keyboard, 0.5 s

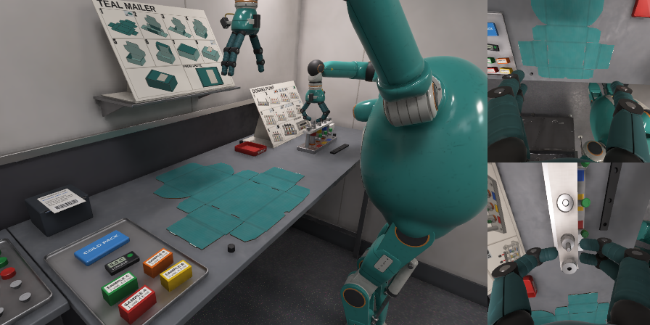R 327 331 1303, 6 100 -1, 78 -6 -62, 29, tips 0 -24 130, 12 22 131, -12 22 131. L 5 64 841, -1 100 0, 63 0 78, 126, tips 0 75 145, 12 -74 147, -12 -74 147. Base. Camera 461, 0 38 92, 100 0 0

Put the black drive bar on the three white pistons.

R> d11 r16 s3 z6 thumb 0 -3 0 index 0 2 0 middle 0 4 0
